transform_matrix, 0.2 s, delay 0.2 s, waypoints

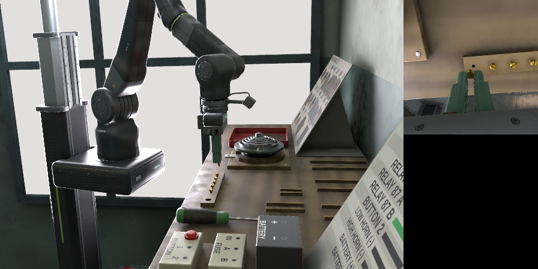R 498 -215 53, 0 0 -100, 23 -97 0, 8. Base. Camera 893 -1253 378, -38 90 -23, 92 38 -4
matrix: 0.974 0.228 0.002 0.498 0.228 -0.974 0.002 -0.215 0.002 -0.001 -1.000 0.053; gripper: 0.008
base: 0.000 0.000 0.000

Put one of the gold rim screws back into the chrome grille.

matrix: 0.974 0.225 -0.004 0.499 0.225 -0.974 0.005 -0.175 -0.003 -0.006 -1.000 0.073; gripper: 0.000
